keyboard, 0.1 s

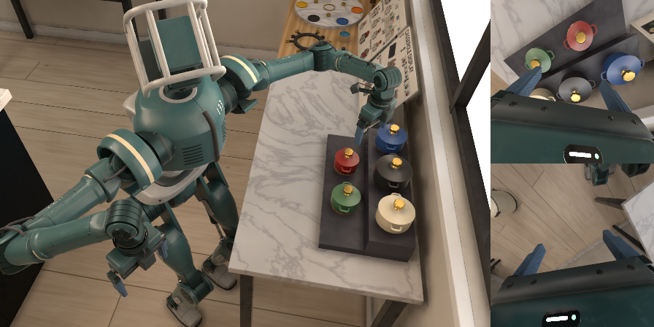R -223 891 459, 0 100 0, 63 0 78, 110. L 403 952 973, 0 100 0, 77 0 63, 110. Base. Camera 1216, 1 75 66, 100 -1 0

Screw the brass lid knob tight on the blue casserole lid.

L> a3 r1 s2 q4
